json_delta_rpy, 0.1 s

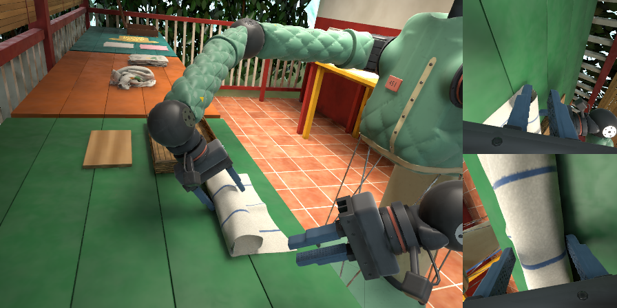R 779 203 838, -58 2 -81, 81 -4 -58, 68. L 743 454 904, 72 -43 -54, 47 -28 84, 22. Camera 986 750 1226, -32 -84 -44, -95 31 11

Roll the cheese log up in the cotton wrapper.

{"right": {"position": {"x": 0.2, "y": 0.2, "z": -0.5}, "grip": 0.59}}
